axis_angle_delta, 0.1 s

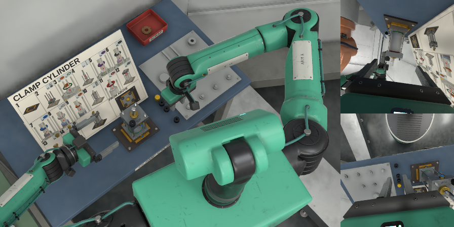R 450 -129 140, 0 0 -100, -23 97 0, 31. L 464 134 138, 26 -94 -21, 96 26 0, 110. Base. Camera -90 230 1436, 36 -22 -91, -46 -89 4

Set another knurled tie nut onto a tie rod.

right position: -0.2 -0.4 -4.4; rotation: 0.01 -0.09 -1.00 0.8
left position: 0.0 0.0 0.0
base: 0.0 0.0 0.0
